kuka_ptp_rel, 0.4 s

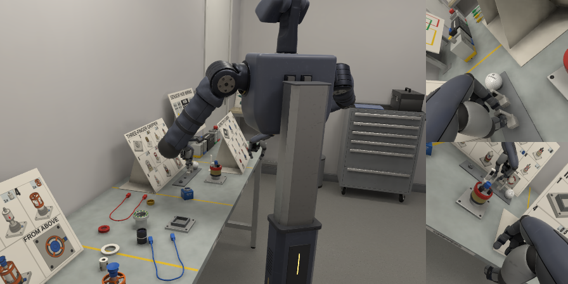R joints 65 44 -103 112 -137 36 -152, 432 -66 125, 1 0 -100, 53 85 1, 16, tips 15 25 124, 15 69 126, 7 43 74, -10 40 66, -21 39 60. L joints 16 33 -23 85 47 -53 -18, 549 257 57, 0 0 -100, -86 51 0, 0, tips 15 -37 125, 16 -55 126, 6 -44 74, -10 -40 66, -21 -39 59. Torso joints 890. Base. Camera -1066 547 632, 93 -24 -26, -24 -97 2

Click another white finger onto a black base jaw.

R: PTP_REL {A1 -0.02, A2 0.03, A3 0.01, A4 0.06, A5 -0.06, A6 0.02, A7 0.03}
L: PTP_REL {A1 0.12, A2 0.48, A3 0.23, A4 1.36, A5 -0.07, A6 -1.10, A7 0.86}
L: GRIP(0.4)
L: SET_thumb({thumb_x -0.1, thumb_y -5.3, thumb_z -2.4})
L: SET_index({index_x 0.8, index_y 5.6, index_z -2.5})
L: SET_middle({middle_x 0.1, middle_y -0.6, middle_z -4.6})
L: SET_ring({ring_x 0.0, ring_y 0.1, ring_z -4.3})
L: SET_little({little_x 0.7, little_y -0.9, little_z -4.0})
